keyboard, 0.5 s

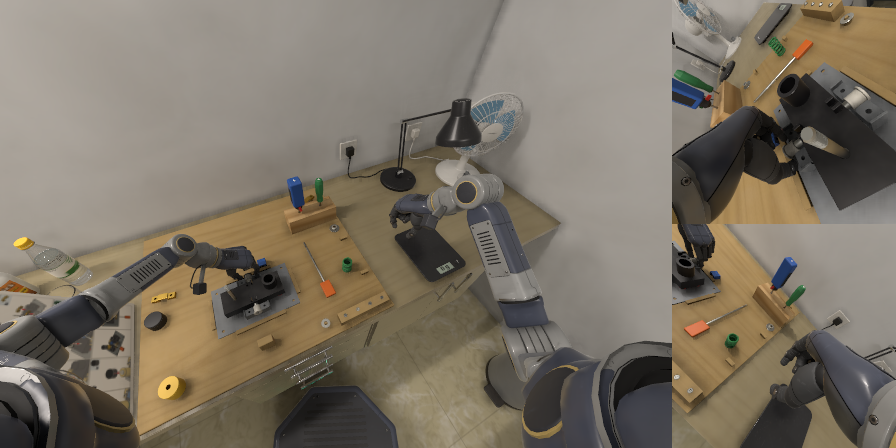R 185 524 420, -1 100 -1, -67 0 74, 19, tips 15 23 125, 15 71 126, 6 43 74, -10 40 66, -21 39 59. L -289 712 380, -3 100 8, -93 1 -38, 20, tips 15 -23 125, 15 -71 126, 6 -44 71, -10 -41 64, -21 -39 58. Base. Head -2 50. Camera 758, 0 77 64, 100 0 0

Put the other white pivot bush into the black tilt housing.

R> x1 L> a13 w8 middle 0 0 2 ring 0 1 1
